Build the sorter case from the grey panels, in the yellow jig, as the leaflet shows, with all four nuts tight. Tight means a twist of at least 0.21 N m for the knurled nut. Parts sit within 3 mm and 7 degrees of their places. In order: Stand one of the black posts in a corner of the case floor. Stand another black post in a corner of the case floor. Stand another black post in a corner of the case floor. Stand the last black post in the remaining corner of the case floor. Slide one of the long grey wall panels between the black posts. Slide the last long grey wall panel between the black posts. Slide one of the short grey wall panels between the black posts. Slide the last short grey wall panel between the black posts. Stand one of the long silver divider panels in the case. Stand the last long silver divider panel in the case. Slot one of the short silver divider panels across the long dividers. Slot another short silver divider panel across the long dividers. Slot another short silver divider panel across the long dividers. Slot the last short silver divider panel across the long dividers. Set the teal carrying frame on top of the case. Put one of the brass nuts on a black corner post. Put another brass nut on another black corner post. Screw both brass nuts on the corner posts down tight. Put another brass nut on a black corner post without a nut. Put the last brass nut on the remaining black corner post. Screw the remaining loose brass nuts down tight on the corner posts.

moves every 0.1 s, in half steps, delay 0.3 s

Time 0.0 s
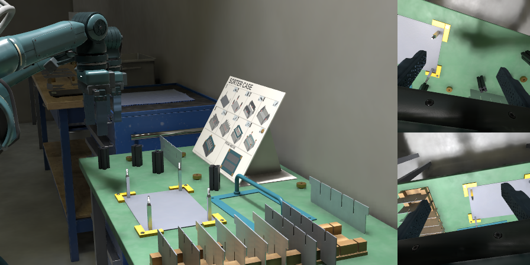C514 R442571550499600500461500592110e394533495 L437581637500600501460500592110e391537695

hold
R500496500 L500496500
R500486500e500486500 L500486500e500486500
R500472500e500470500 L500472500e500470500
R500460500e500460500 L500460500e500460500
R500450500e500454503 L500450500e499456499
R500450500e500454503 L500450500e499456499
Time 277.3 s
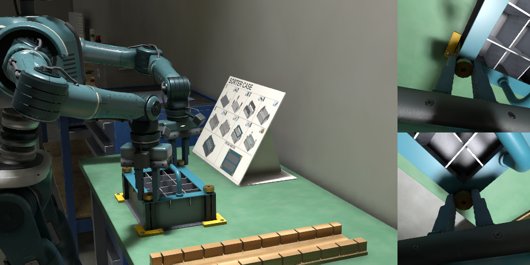C514 R467616563500600500598500479025e428542501 L483615632500600501415500447025e458549701

R500502500500606500500e503494500 L501500501500604500500
R500502500500604500500 L501500501500602500500
R500502500501604499500 L501502501500602500500
R500502500501604499500 L503502500500602500500
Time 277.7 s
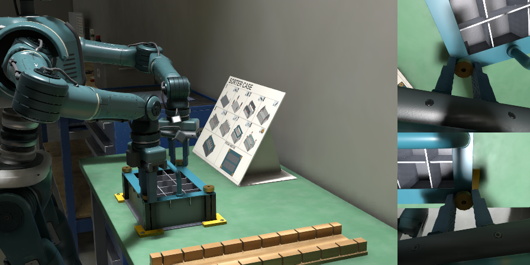C514 R467616563499600499546500411025e428543502 L483615632500600501405500531025e458547701

R500502500500604500500 L503502500500604500500
R500502500500604500500 L503502500500602500500
R500502500500604500500 L503502500500602500500
R500502500500604500500 L503502500500602500500
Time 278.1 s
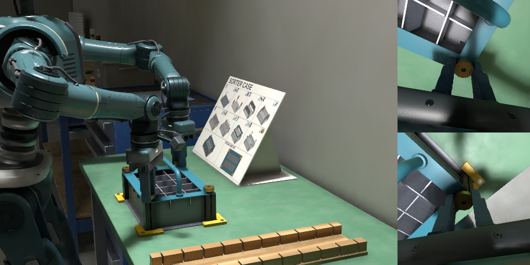C514 R467616563500600500469500405025e428542501 L483615632500600501454499589025e459545700

R500502500500604500500 L503502500500602500500
R500502500500604500500 L503502500500604500500
R500502500501604499500 L503502500500604500500
R500502500501590499512 L504502499500588500512
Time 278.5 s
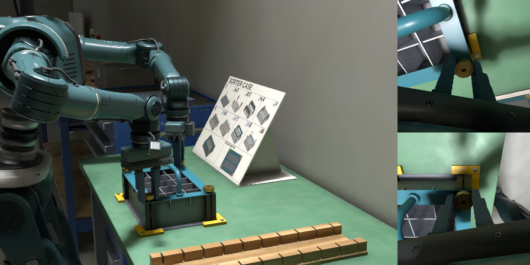C514 R467616563499600499411499454025e428543501 L483615632501600501529499596025e459544700

R500502500500518500500 L504502499500516500500
R500502500500440500500 L501500499500438500500
R500500500500402500500e503492500 L497500500500402500500
R500500500500394500500 L497500500500396500500
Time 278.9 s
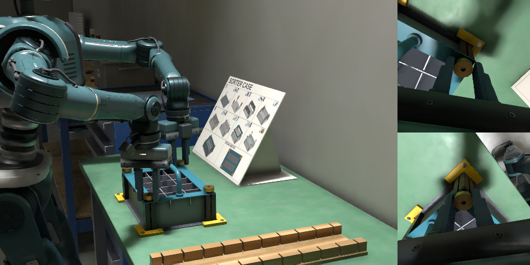C514 R467617562499600500402499519031e427543501 L484616632501600501581499558034e459543700

R501500501500396500500 L500500500500396500500
R501500501500396500500 L501500501500396500500
R500500500500394500500 L500500500500396500500
R500500500500394500500 L500500500499396499500
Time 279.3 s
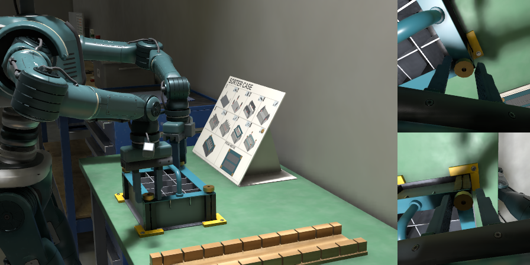C514 R467617563499600500413499451037e428542501 L483616632501600501524499597037e459544700

R500500500500396500500 L500500500499398499500
R500500500500398500500 L500500500500398500500
R500500500500396500500 L500500500500396500500
R500500500500396500500 L500500500500398500500
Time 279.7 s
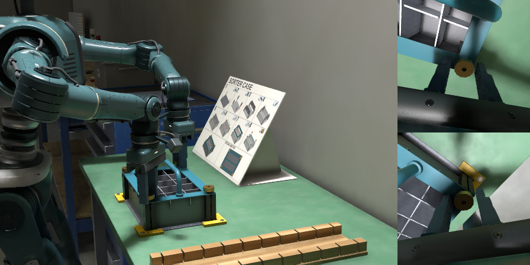C514 R467617563499600500474500404037e428542501 L484616632501600501449500586037e458545700

R500500500500396500500 L500500500500398500500
R500500500500396500500 L500500500500396500500e500502500
R500500500500398500500 L500500500500398500500
R500500500500396500500e503494500 L500500500500398500500
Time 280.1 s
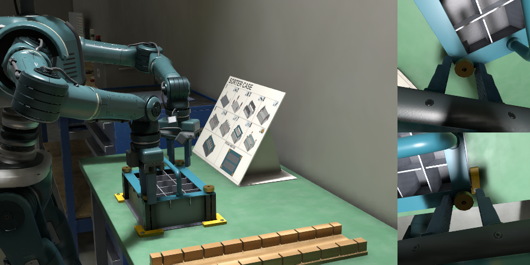C514 R467616563499600500550500413037e428543501 L484616632501600501403500525037e458547701

R500500500500396500500 L500500500500398500500
R501500499500396500500 L500500500500396500500
R500500500500396500500 L500500500500396500500
R500500500500398500500 L500500500500398500500
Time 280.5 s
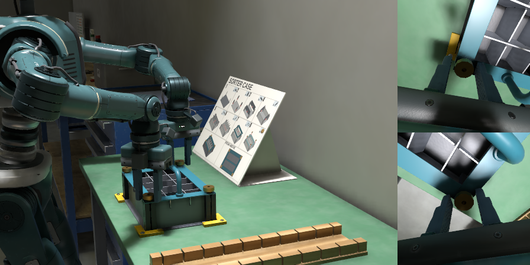C514 R467616563499600500596501474037e428542501 L484616632500600501413501450037e458548701

R500500500500396500500 L500500500500396500500
R500500500500396500500 L500502500500396500500
R500500500500396500500 L500502500501398499500
R500500500500396500500 L500500500501398499500
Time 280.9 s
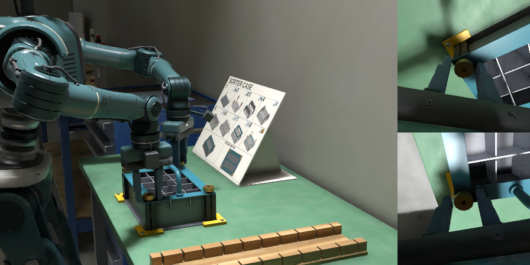C514 R467616563499600500587501549037e428542501 L484615632500600500473500404037e457550701

R500500500500396500500 L499498499500396500500
R500500500500412500463 L500500500500412500463
R500500500500484500500e504494502 L500500500500484500500
R500500500500560500500 L500500500500560500500
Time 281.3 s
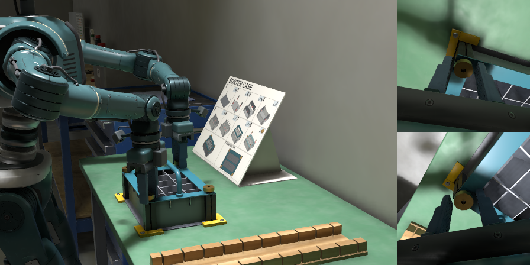C514 R467616563499600500527500596037e428542501 L484616632501600501549500413037e457553701

R500500500500598500500 L500500500500596500500
R500500500500604500500 L500500500500604500500
R500500500500604500500 L500500500500604500500
R500500500500602500500 L500500500500602500500
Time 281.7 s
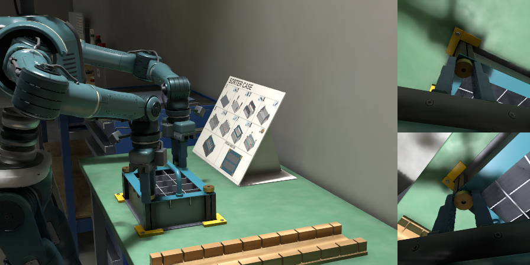C514 R467616563499600500522500598026e428541501 L484616632500600501553500415026e457553701

R500500500500604500500 L500500500500604500500
R500500500500606500500 L500500500500604500500
R500500500500604500500 L500500500500602500500
R500500500500604500500 L501500501500602500500
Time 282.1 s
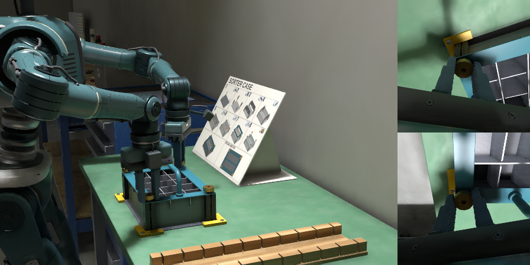C514 R467616562500600500589501545025e428542501 L484616632501600501469501405025e457551701

R500500500500604500500 L501500501500604500500
R500500500500604500500 L501500501500604500500
R500500500500604500500 L501500501500604500500
R500500500500604500500e503494500 L501500501500602500500
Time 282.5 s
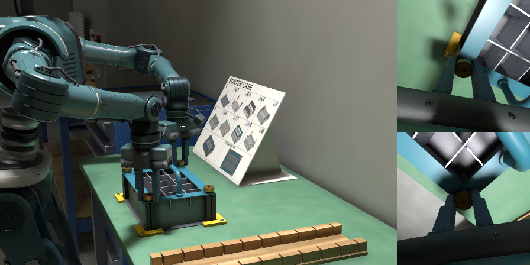C514 R467617562499600500595500468025e428542501 L483616632501600501411501454025e458548701

R500500500500604500500 L501500501500602500500
R500502500500604500500 L501500501500604500500
R500502500500602500500 L501500501500602500500
R500502500500604500500 L501500501500604500500
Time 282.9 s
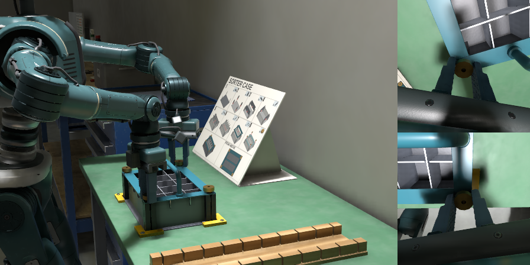C514 R467617563499600500545500411025e428542502 L483616632501600501405500530025e458546701

R501502499500604500500 L503500500500604500500
R501502499500604500500 L503500500500602500500
R501502499500604500500 L503500500500602500500
R501502499500604500500 L503502500500602500500
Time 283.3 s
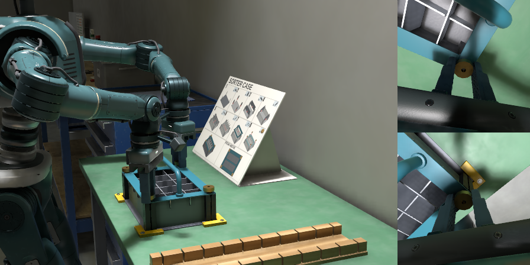C514 R467617563499600500469499405025e428542501 L483616632500600500453500588025e458545701

R501502499500606500500 L503502500500604500500
R501502499500604500500 L503502500500604500500
R501502499500604500500 L503502500500604500500
R501502499500598500500 L503502500500596500500
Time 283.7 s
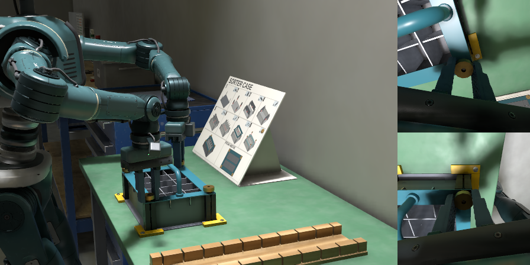C514 R467617563499600500411499454025e428543501 L483616632500600500528499596025e459544700

R501502499500562500500 L503502500500560500500
L501502499500522500500
hold
hold
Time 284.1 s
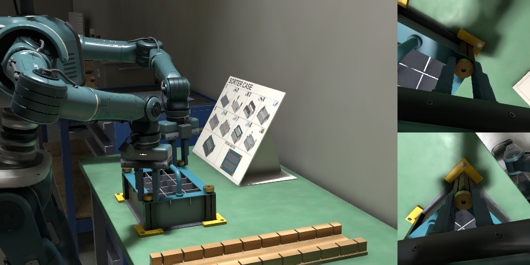C514 R467617563499600500403499525025e427543501 L483616632500600501585500553025e459543700

R500502500500456500512e503494500 L501502499500456500512
R500502500500414500500 L501502499500414500500
R501502499500396500500 L501502499500396500500
R500502500500394500500 L501500501500396500500
